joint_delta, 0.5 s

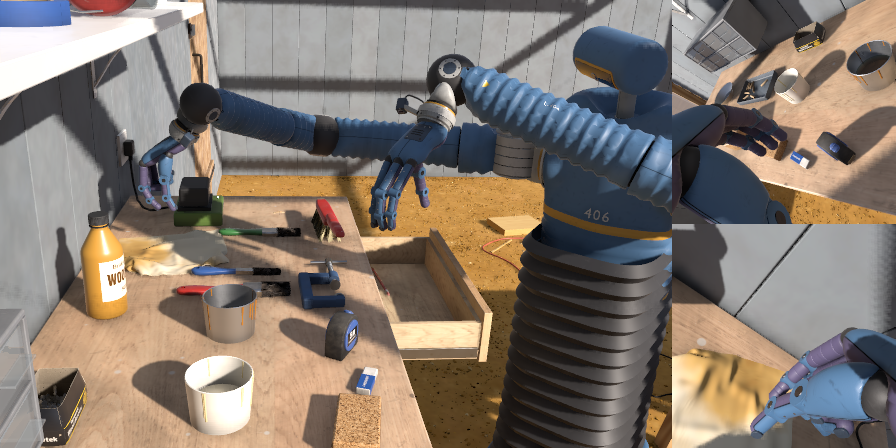R joints 97 64 -71 77 55 -95 64, 821 -699 281, -3 7 -100, 54 -84 -8, 6, tips 16 26 144, 15 61 142, 6 34 81, -9 31 71. L joints 109 13 -75 93 65 -99 74, 741 -139 384, 0 0 -100, -100 0 0, 116, tips 15 27 139, 23 -111 142, 6 -111 142, -10 -112 137. Torso joints 240. Camera 1622 431 742, -73 -59 -35, -64 77 3

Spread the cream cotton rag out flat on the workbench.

R500370498267450491562498t499495498i499500500m500500501r500500500 L501500501501500499501500
